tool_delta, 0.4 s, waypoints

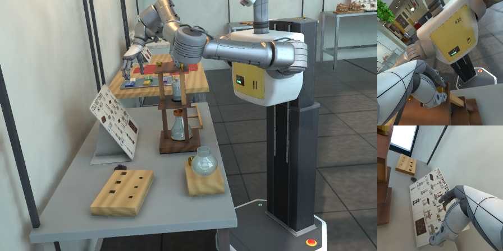R -299 411 1870, 0 100 0, -64 0 -77, 89, tips 10 -1 133, 26 104 135, 7 104 135, -11 44 71. L -56 323 1612, 0 100 1, -90 0 -43, 14, tips 16 -35 133, 25 -62 134, 5 -69 135, -11 -47 60. Base. Camera 727, -3 35 94, 100 7 0

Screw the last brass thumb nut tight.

R500500500500500500501t500500500i500500500m500500500r500500500 L498499500500500487486t500497499i500501500m500502500r500500500 B500499500
